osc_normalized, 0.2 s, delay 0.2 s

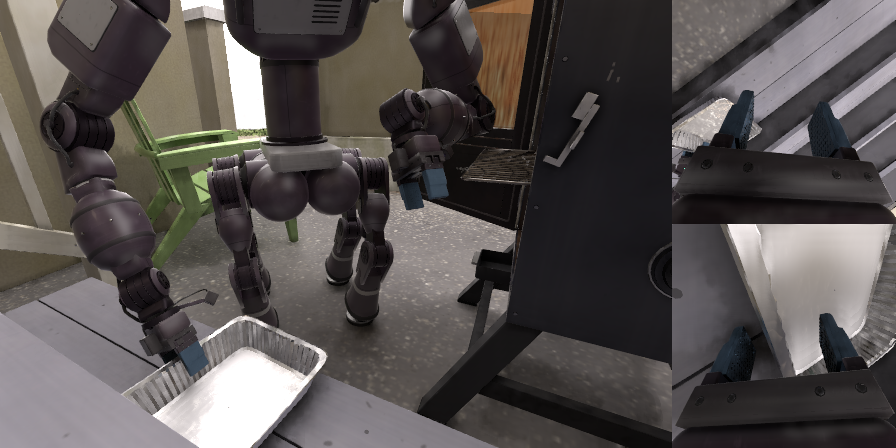R 460 -310 231, 39 36 -85, 65 54 53, 70. L 511 159 539, 53 5 -85, 83 16 53, 60. Camera 1030 -156 715, -90 25 -36, 28 96 -3

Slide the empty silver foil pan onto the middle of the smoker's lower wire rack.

[-0.004, -0.001, -0.002, 0.000, 0.000, 0.000, -0.49, 0.000, -0.001, 0.000, 0.000, 0.000, 0.000, -0.28]
